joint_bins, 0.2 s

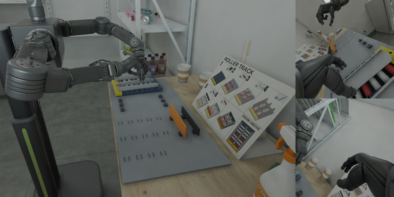R joints 98 93 -119 141 -33 -30 110, 466 -237 225, 72 28 -64, 60 23 77, 26, tips 13 20 104, 20 59 105, 5 59 105, -8 34 55, -18 33 50. L joints 92 26 -108 84 124 -42 -49, 524 -8 96, 0 -6 -100, -1 100 -6, 59, tips 13 -4 105, 20 -75 106, 5 -75 105, -9 -34 56, -18 -33 50. Torso joints 787. Base. Camera 252 -1100 541, 25 85 -46, 96 -28 0

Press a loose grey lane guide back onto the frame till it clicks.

128 128 128 128 128 128 128 85 128 128 128 128 128 128 128 128 128 128 128 128 128 128 128 128 128 128 128 128 128 128 186 128 128 128 128 128 128 128 128 128 128 128 128 128 128 128 128 128 128 128
